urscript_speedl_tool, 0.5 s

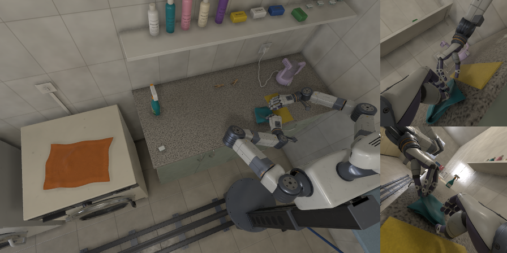R 694 1150 705, -48 87 -10, -85 -49 -18, 34, tips 15 22 124, 21 72 125, 4 72 125, -12 72 121, -28 75 109. L 667 1142 615, 7 81 59, -8 59 -80, 0, tips 15 -36 126, 22 -51 126, 4 -51 127, -13 -47 122, -28 -49 110. Base. Camera 1196, 9 90 42, 100 -10 0

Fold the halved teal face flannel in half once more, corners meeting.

speedl(in_tool([0.000, 0.000, 0.000, 0.00, 0.00, 0.00]), a=5) # right
rq_move(163) # right
set_thumb([0.000, 0.000, 0.000]) # right
set_index([0.000, 0.000, 0.000]) # right
set_middle([0.000, 0.000, 0.000]) # right
set_ring([0.000, 0.000, 0.000]) # right
set_little([0.000, 0.000, 0.000]) # right
speedl(in_tool([0.018, -0.020, -0.019, -0.03, -0.10, -0.16]), a=5) # left
rq_move(255) # left
set_thumb([0.008, -0.054, -0.031]) # left
set_index([-0.005, 0.029, -0.016]) # left
set_middle([0.001, 0.015, -0.009]) # left
set_ring([0.000, 0.000, 0.000]) # left
set_little([0.000, 0.000, 0.000]) # left
set_base([0.000, 0.000, 0.000])
